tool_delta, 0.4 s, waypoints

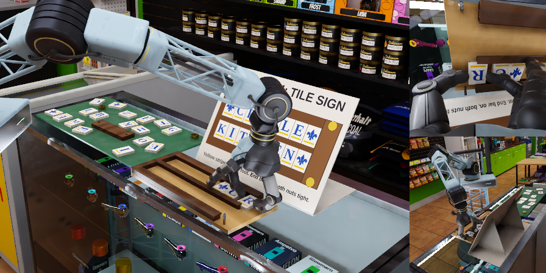R 113 655 1152, -12 99 12, -65 -17 74, 33, tips 0 -30 158, 30 107 170, 0 27 161, -30 106 170. Camera 678, 0 39 92, 100 -1 0

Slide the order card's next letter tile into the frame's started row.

R500551509502500500513t500493500i500508494m500506500r500509494
